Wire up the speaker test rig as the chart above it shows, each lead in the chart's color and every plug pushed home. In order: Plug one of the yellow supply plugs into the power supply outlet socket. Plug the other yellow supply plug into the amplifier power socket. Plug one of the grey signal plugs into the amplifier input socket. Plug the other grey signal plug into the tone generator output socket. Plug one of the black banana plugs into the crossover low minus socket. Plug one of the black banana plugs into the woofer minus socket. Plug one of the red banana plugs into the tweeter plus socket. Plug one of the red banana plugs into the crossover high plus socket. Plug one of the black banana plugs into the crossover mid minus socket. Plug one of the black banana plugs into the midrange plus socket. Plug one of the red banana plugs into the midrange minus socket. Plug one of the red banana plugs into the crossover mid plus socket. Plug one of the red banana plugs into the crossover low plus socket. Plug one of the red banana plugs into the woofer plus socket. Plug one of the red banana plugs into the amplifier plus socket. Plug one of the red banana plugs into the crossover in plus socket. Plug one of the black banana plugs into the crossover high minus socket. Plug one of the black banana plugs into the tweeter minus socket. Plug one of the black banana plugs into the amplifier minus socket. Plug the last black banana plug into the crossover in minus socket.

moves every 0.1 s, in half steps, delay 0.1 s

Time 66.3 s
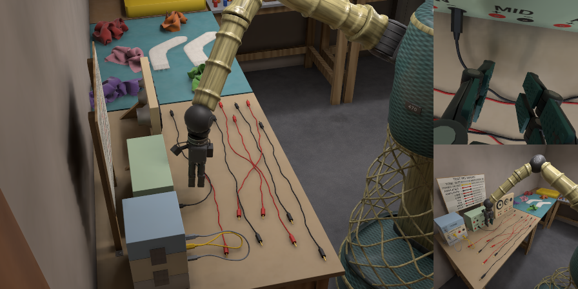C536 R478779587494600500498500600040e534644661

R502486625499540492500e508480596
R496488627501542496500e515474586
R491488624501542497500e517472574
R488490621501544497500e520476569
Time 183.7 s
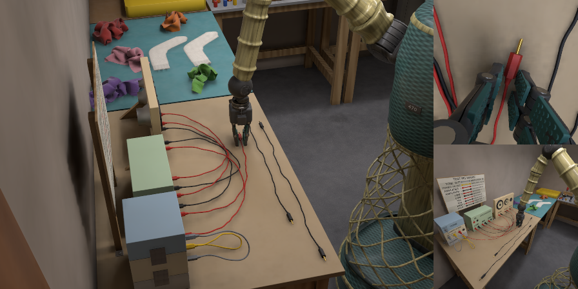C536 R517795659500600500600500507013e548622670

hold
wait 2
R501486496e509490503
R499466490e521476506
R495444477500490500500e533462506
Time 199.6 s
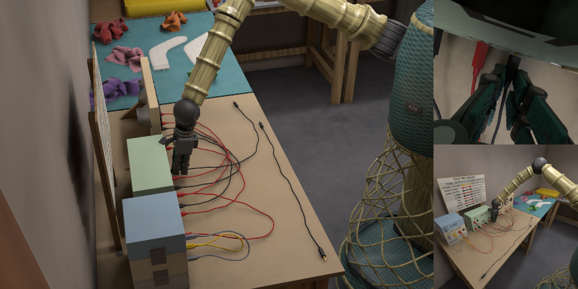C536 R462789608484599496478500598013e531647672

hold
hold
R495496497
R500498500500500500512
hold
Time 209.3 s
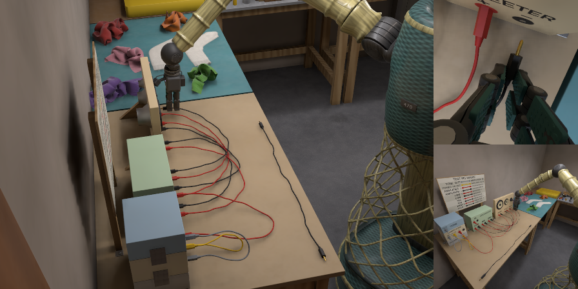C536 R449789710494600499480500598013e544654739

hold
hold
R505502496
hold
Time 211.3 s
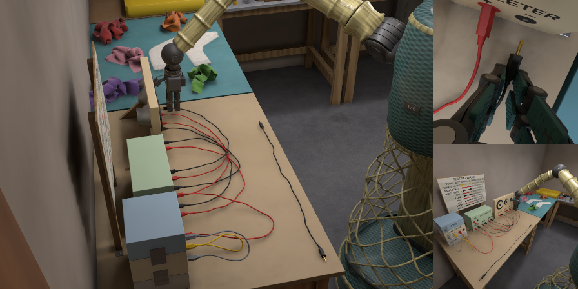C536 R449789710494600499480500598013e544657740

hold
hold
hold
R496496495501494502500
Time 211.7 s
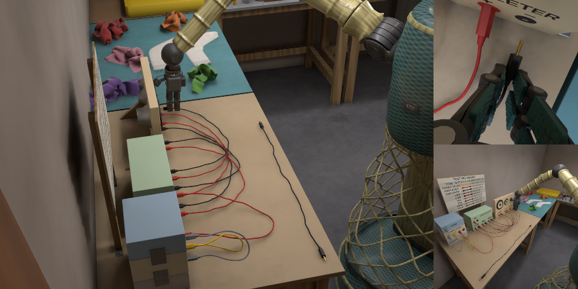C536 R449789710494600499480500598013e544656740

R489496491501490502500
R484498490
R485500492
R486500496
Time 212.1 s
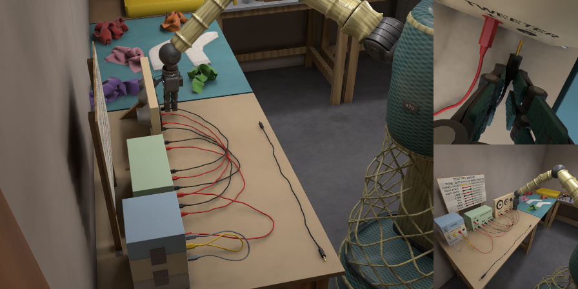C536 R446789709493600499475500597013e543656739

R486498496499500503500
R491498497497500509500
R493498498497500516500
R492496496496500520500
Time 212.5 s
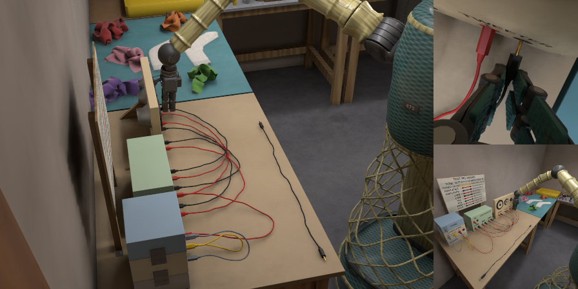C536 R444789708489599497475500597013e543658739

R492496494495500518500
R492496494496500514500
hold
hold
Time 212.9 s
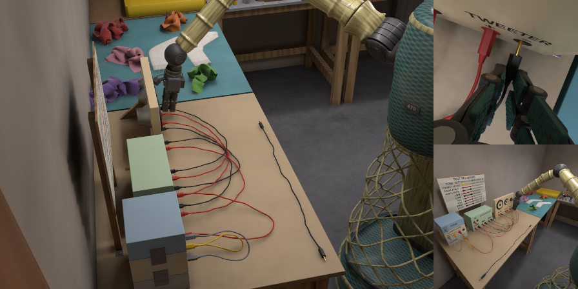C536 R445788708480598496476499597013e545655741

R491498497499498503500
hold
hold
R484500497497500505500
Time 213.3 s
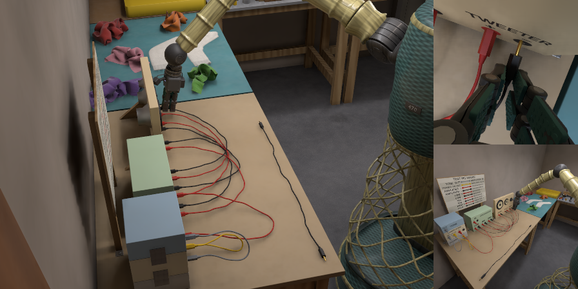C536 R445788708480598495475499597013e545656741

R480502496498500507500
R475500493498500507500
R473496494499500509500
R473492494
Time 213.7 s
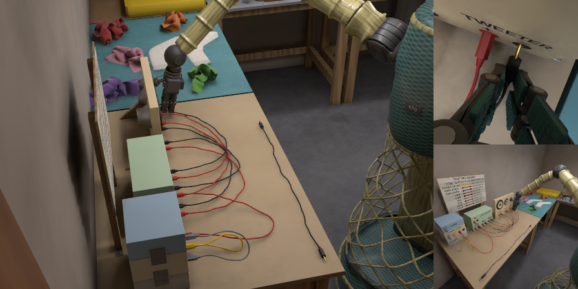C536 R443790708479598495475500597013e544658742

R475490493499502509500
R479490494498502507500
R487490494
R494492496499500503500
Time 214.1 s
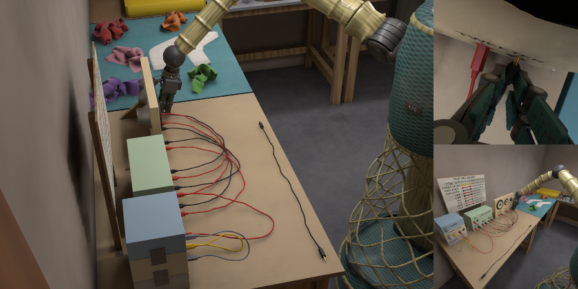C536 R440790708475597494475500597013e543658741

R494494496
hold
R503494497
R514494498
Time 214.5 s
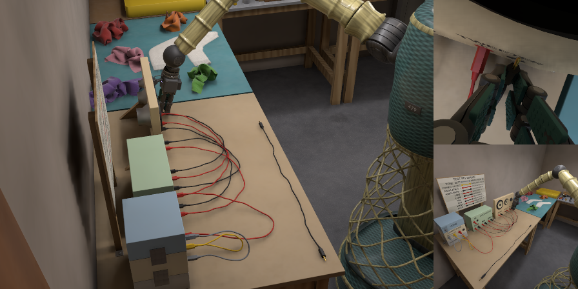C536 R440789707474596493475500597013e543658741

R526494502502502499500e511486507
R536494507501508497500e512482505
R540494508502516493500
R540496508503522489500
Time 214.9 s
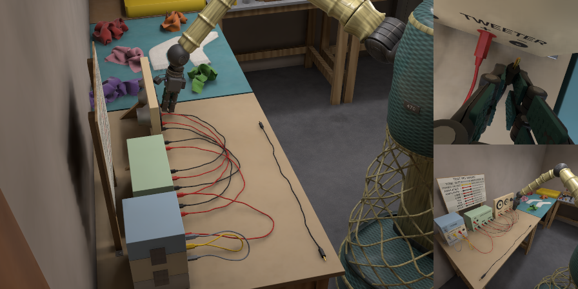C536 R445789709475597495480500598012e546654741

R538498507503528482500
R540502508502530480500
R539506511500530481500
R533510512498528482500
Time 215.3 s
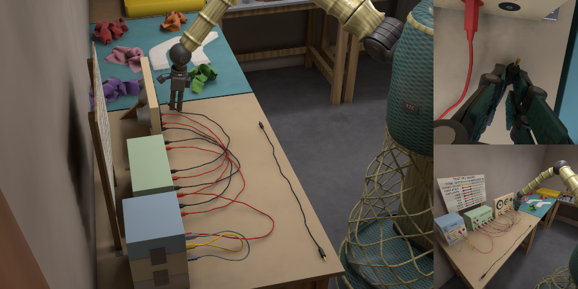C536 R453789712487599500500500600012e546648736

R521516514499524484500e486538515
R504524513500518487500
R493524511499510492500
R488522510499504496510
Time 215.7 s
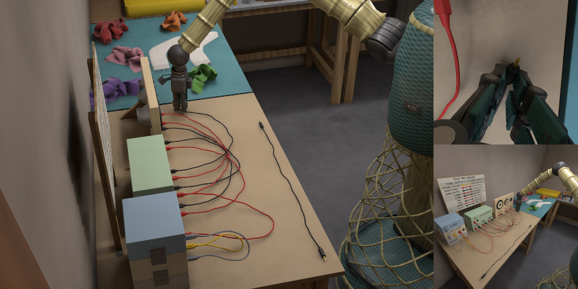C536 R456792714498600501516499599012e544651736

R490514507497500499506
hold
R498504501500500500500
hold
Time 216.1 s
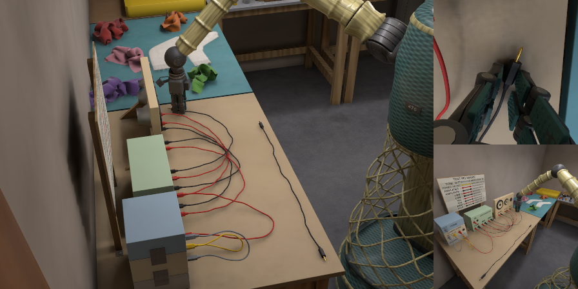C536 R454795715499600500517500599019e542657738

R507496496
R513498494
R515498493
hold
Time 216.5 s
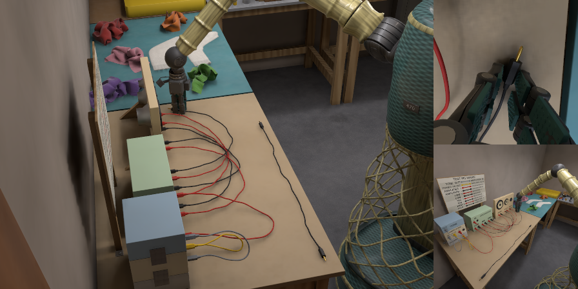C536 R455795715499600500517500599019e542655737

hold
hold
hold
R501498497500500500481
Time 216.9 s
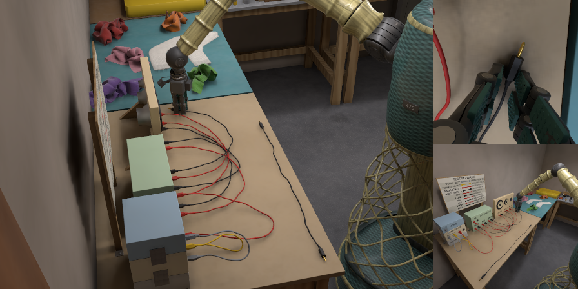C536 R456795715499600500517500599019e543653736

hold
hold
hold
hold
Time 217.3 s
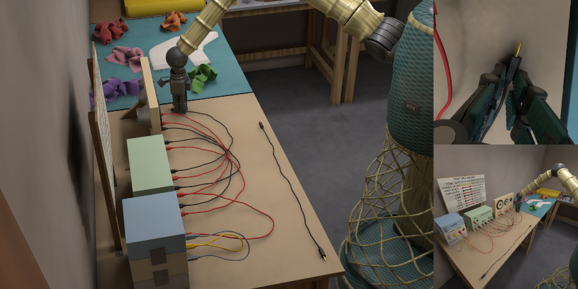C536 R456795715499600500517500599013e543654736

hold
hold
hold
R499502503
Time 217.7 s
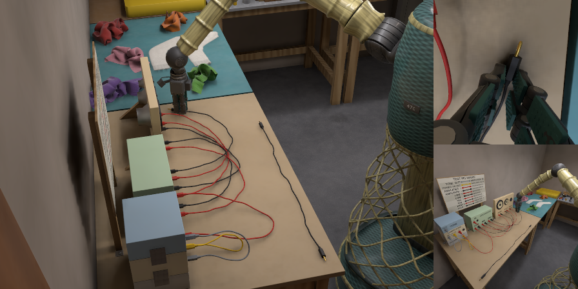C536 R456795715499600500517500599013e543654737

hold
hold
R501500502
R500490500500498500500
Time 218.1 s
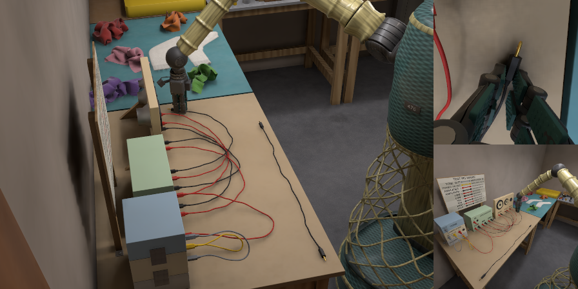C536 R456795715499600500517500599013e542655737

R499480496501492502500
R494474487501476504500
R486474481501462504500e507504517
R479482479501456508500
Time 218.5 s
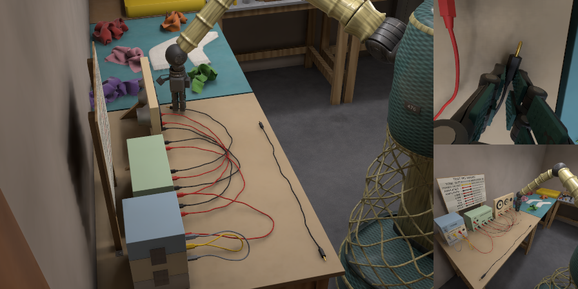C536 R454791713497600500504500600013e544653738

R477488480499458511500
R478492484499474509500
R484494488499488504500
R492498494
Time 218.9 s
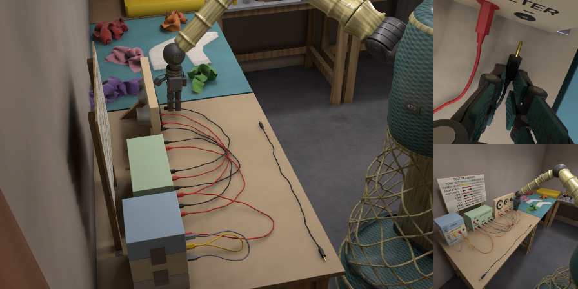C536 R449789710492600498480500598013e544655741

hold
hold
hold
R503496497
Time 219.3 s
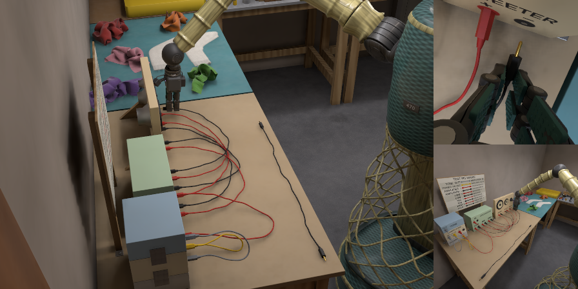C536 R448789710491600498479500598013e544655740

hold
R504494494
R504494494
R504496494
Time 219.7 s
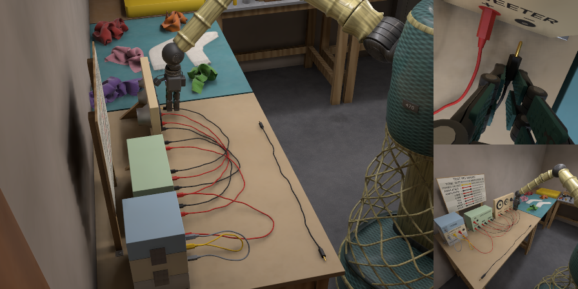C536 R449788710491600498479500598013e544654740

hold
hold
hold
Re494514500
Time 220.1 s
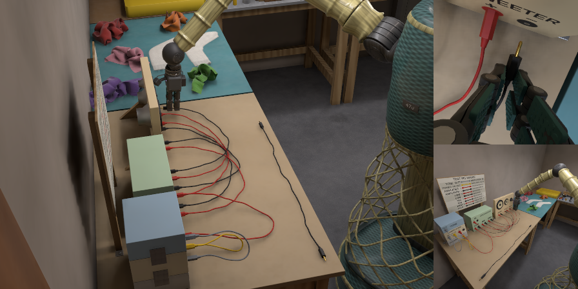C536 R449788709491600498479500598013e544654739

Re489498478
R499500498e485486459
Re482484451
Re483488453
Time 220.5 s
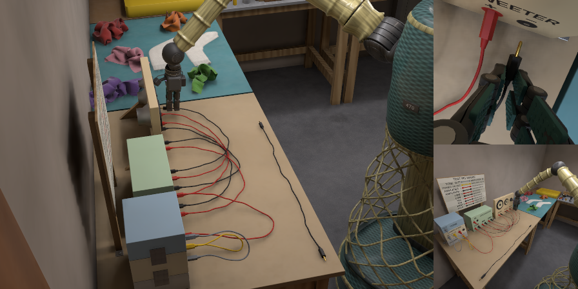C536 R449788709491600498479500598013e543650733

R503498497e483492455
Re483494455
Re483496455
R500500500e485500461
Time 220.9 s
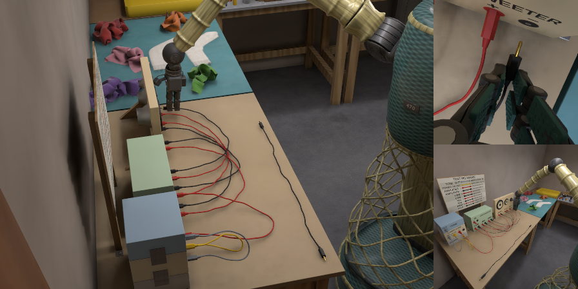C536 R449788709491600499479500598013e540645721

Re491504478
hold
hold
hold
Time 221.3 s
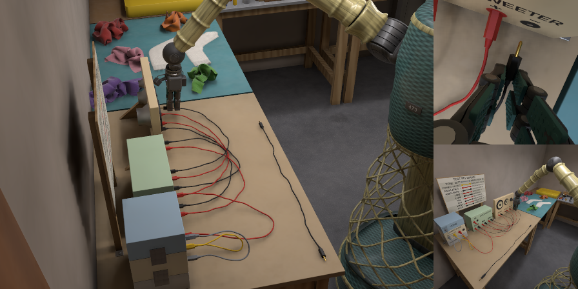C536 R449788709491600499479499598013e538644715

hold
hold
hold
R500498494
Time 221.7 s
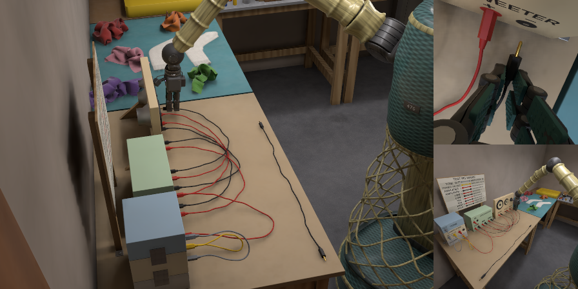C536 R449789710491600498479500598013e538644715

R493504492
R489504493
R488502495
R489500497
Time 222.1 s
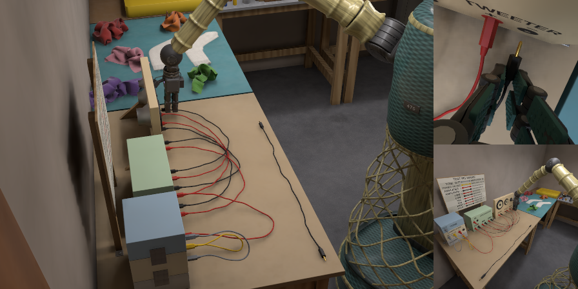C536 R447789708492600499479500598013e537645714

R489500499
R489502499498500501500
R490502501
R492502501
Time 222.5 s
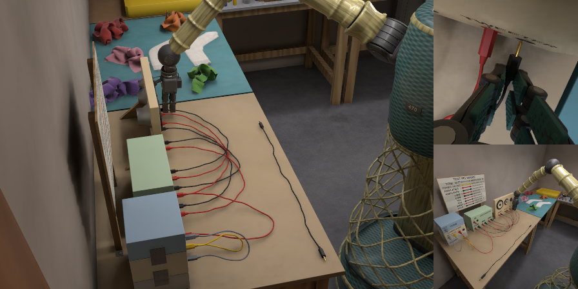C536 R444789708491600498479500598013e536648714

R493500498
hold
hold
R494498496
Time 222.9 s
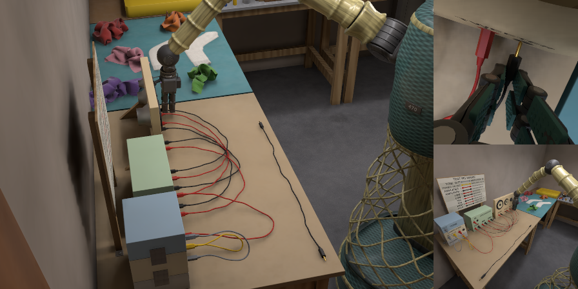C536 R444790708492600498479500598013e536649715

R497498497
hold
R499498496
R501498497
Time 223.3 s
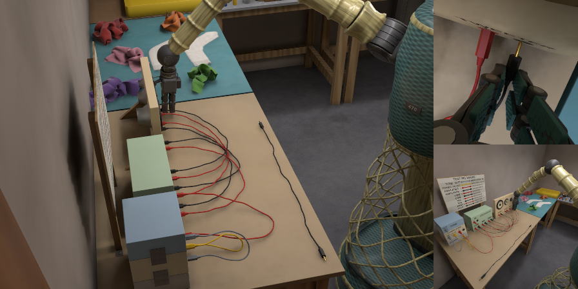C536 R444790708492600498479500598013e536649715

hold
R504498501
hold
R504498501
R504498499
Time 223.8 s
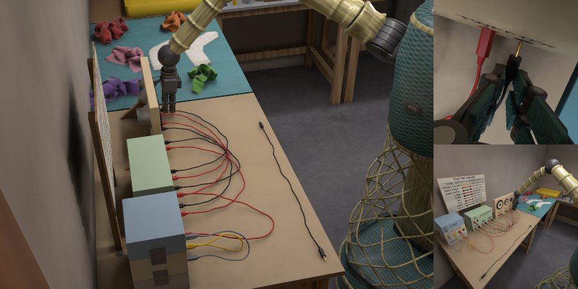C536 R445790708491600498479500598013e536648715

hold
hold
hold
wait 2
R501498502
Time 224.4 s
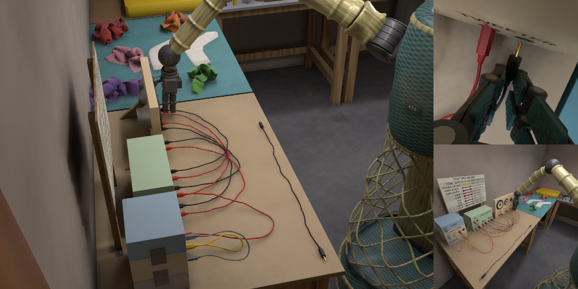C536 R445790708491600498479500598013e536648715

hold
hold
hold
R501500497
R499502498502500499500
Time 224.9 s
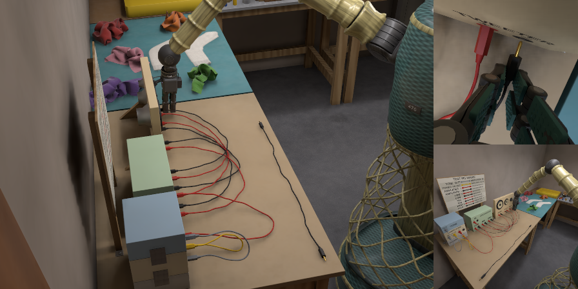C536 R445790709491600498479500598013e536648715

hold
hold
R500498500
R497498499
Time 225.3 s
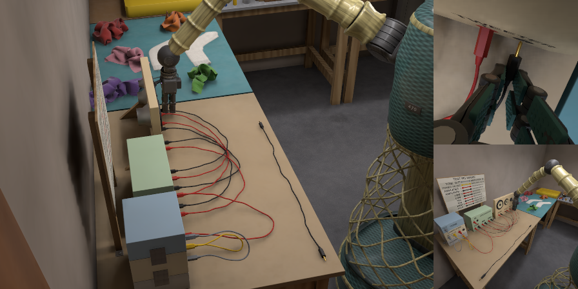C536 R444790708492600499479500598013e536648714

hold
R497498499
R496498499
R495498497
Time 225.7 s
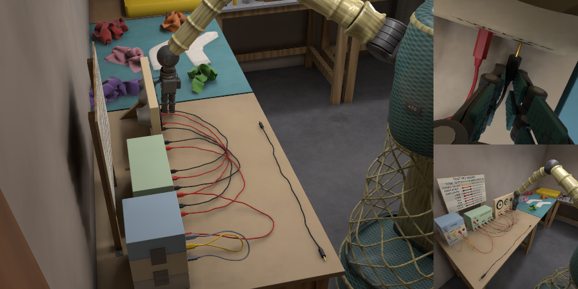C536 R444790709492600499479500598013e535649714

hold
hold
R497498499499500504500
R497496499498500507500
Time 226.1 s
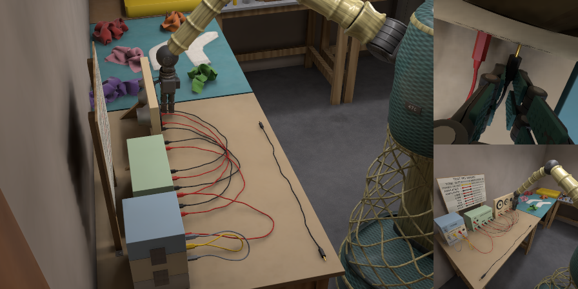C536 R443790708492600499479499598013e535649714

R496492495497500511500
R495490497497500516500
R495486497497498518500
R495486497497500518500
